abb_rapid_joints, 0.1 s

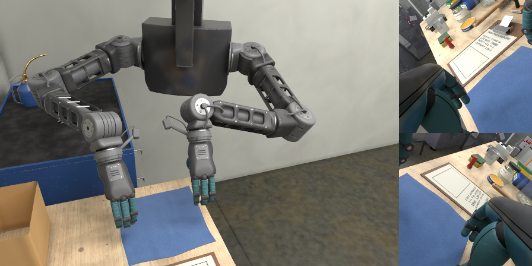R joints 78 35 -79 89 -115 59 -154, 640 -84 962, 1 1 -100, 86 51 1, 46, tips 15 16 124, 21 77 126, 4 78 125, -12 78 122. L joints 65 29 -65 106 33 -100 74, 570 86 978, 1 1 -100, -97 -25 -2, 46, tips 15 -16 124, 21 -77 126, 4 -77 125, -12 -78 122. Torso joints 316. Base. Camera 1151 111 1515, -86 -4 -52, -7 100 4
T_ROB_R: MoveAbsJ [78.1,35.2,-79.1,88.9,-115.4,59.1,-154.1], vmax, fine, tool0;
T_ROB_R: g_MoveTo 46.1;
T_ROB_R: Set_thumb [15.1,16.3,124.3];
T_ROB_R: Set_index [20.9,77.4,125.5];
T_ROB_R: Set_middle [4.1,77.5,125.1];
T_ROB_R: Set_ring [-12.4,77.9,121.7];
T_ROB_L: MoveAbsJ [65.0,28.5,-64.6,105.7,33.1,-100.3,74.1], vmax, fine, tool0;
T_ROB_L: g_MoveTo 46.2;
T_ROB_L: Set_thumb [15.1,-16.2,124.3];
T_ROB_L: Set_index [20.9,-77.3,125.5];
T_ROB_L: Set_middle [4.1,-77.4,125.1];
T_ROB_L: Set_ring [-12.4,-77.9,121.7];
Set_torso [316.5];
Set_base [0.0,0.0,0.0];

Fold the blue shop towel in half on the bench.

T_ROB_R: MoveAbsJ [76.9,35.2,-79.5,88.3,-115.2,57.3,-156.1], vmax, fine, tool0;
T_ROB_R: g_MoveTo 46.6;
T_ROB_R: Set_thumb [15.1,15.9,124.5];
T_ROB_R: Set_index [21.0,78.0,125.7];
T_ROB_R: Set_middle [4.0,77.4,125.4];
T_ROB_R: Set_ring [-12.4,77.6,121.7];
T_ROB_L: MoveAbsJ [62.9,28.2,-66.2,104.7,30.8,-98.2,76.1], vmax, fine, tool0;
T_ROB_L: g_MoveTo 46.1;
T_ROB_L: Set_thumb [14.6,-16.6,123.9];
T_ROB_L: Set_index [21.0,-78.0,125.7];
T_ROB_L: Set_middle [4.1,-77.3,125.4];
T_ROB_L: Set_ring [-12.5,-77.7,121.6];
Set_base [-0.1,0.2,0.0];
